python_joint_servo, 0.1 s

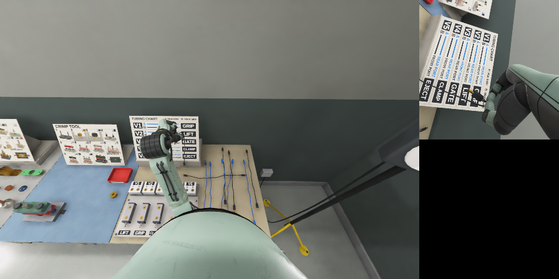R joints -29 19 137 -23 -99 -53, 584 146 401, 57 -52 -64, 67 74 0, 0, tips 22 47 129, 25 62 131, 8 54 76, -13 52 67. Torso joints 705. Base. Head 0 49. Camera 108 0 903, 66 0 -75, 0 -100 0
arm.servo_j([-0.506, 0.330, 2.390, -0.407, -1.723, -0.920])
arm.gripper.move(0.000)
arm.move_thumb(0.022, 0.047, 0.129)
arm.move_index(0.025, 0.062, 0.131)
arm.move_middle(0.008, 0.054, 0.076)
arm.move_ring(-0.013, 0.052, 0.067)
torso.move(0.705)
base.move(0.000, 0.000, 0.000)
head.move(0.001, 0.851)

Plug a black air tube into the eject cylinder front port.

arm.servo_j([-0.498, 0.331, 2.371, -0.431, -1.711, -0.891])
arm.move_thumb(0.027, 0.071, 0.113)
arm.move_index(0.030, 0.041, 0.115)
arm.move_ring(-0.013, 0.051, 0.067)
